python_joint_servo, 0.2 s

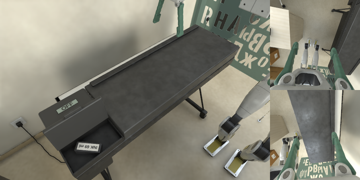R joints 33 124 10 125 -77 33 132, 382 -508 344, 0 0 -100, 0 -100 0, 124. L joints 169 3 -101 102 -70 45 -167, 434 -7 406, 0 0 -100, 0 -100 0, 124. Torso joints 396. Camera 922 -59 765, -39 -49 -78, -77 63 -1
right.servo_j([0.581, 2.160, 0.167, 2.190, -1.349, 0.584, 2.299])
right.gripper.move(0.124)
left.servo_j([2.958, 0.046, -1.760, 1.784, -1.214, 0.786, -2.910])
left.gripper.move(0.124)
torso.move(0.396)

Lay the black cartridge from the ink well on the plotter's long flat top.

pass
